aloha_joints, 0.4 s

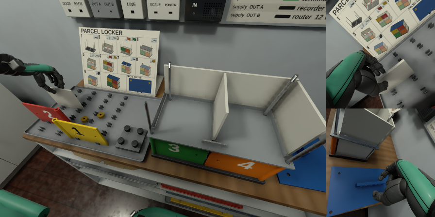R joints 52 89 -35 97 120 -76 -54, 448 -399 201, 0 0 -100, 50 87 0, 16, tips 15 25 125, 15 69 125, 6 43 74, -10 40 66, -21 39 59. L joints 92 98 -89 84 105 -50 -23, 457 594 123, 0 0 -100, -100 8 0, 20, tips 15 -28 124, 21 -63 126, 4 -64 125, -13 -65 121, -27 -67 110. Torso joints 228. Base. Head 15 40. Camera 143 23 477, 64 20 -74, 26 -96 -4
[1.601, 1.702, -1.553, 1.475, 1.838, -0.868, -0.407, 0.21, 0.015, -0.028, 0.124, 0.021, -0.063, 0.126, 0.004, -0.064, 0.125, -0.013, -0.065, 0.121, -0.027, -0.067, 0.110, 0.910, 1.555, -0.615, 1.698, 2.091, -1.323, -0.935, 0.17, 0.015, 0.025, 0.125, 0.015, 0.069, 0.125, 0.006, 0.043, 0.074, -0.010, 0.040, 0.066, -0.021, 0.039, 0.059, 0.228, 0.000, 0.000, 0.000, 0.269, 0.698]

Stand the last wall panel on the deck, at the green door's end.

[1.601, 1.702, -1.552, 1.475, 1.838, -0.869, -0.406, 0.07, 0.015, -0.035, 0.124, 0.021, -0.054, 0.126, 0.004, -0.056, 0.125, -0.013, -0.059, 0.121, -0.027, -0.058, 0.110, 0.910, 1.555, -0.616, 1.699, 2.091, -1.323, -0.935, 0.17, 0.015, 0.025, 0.125, 0.016, 0.069, 0.125, 0.006, 0.043, 0.075, -0.010, 0.040, 0.066, -0.022, 0.039, 0.059, 0.228, 0.000, 0.000, 0.000, 0.268, 0.698]
